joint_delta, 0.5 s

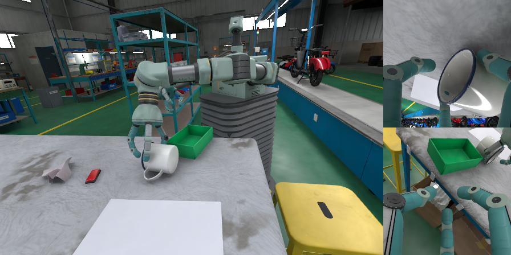R joints 68 34 -55 117 103 -66 112, 476 39 953, 17 86 -48, 96 -25 -11, 35, tips 0 -26 146, 22 13 146, -22 13 146. L joints 101 24 -103 54 -131 99 -165, 715 298 900, 30 29 -91, -91 -20 -37, 71, tips 0 55 147, 24 -14 144, -39 -28 146. Torso joints 226. Camera 848 782 1169, -49 -79 -37, -83 55 -8

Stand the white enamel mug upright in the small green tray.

R500500500501500500500501t500500500i501500500m499500500 L495638591677505415628485t500487499i500500499m510519497
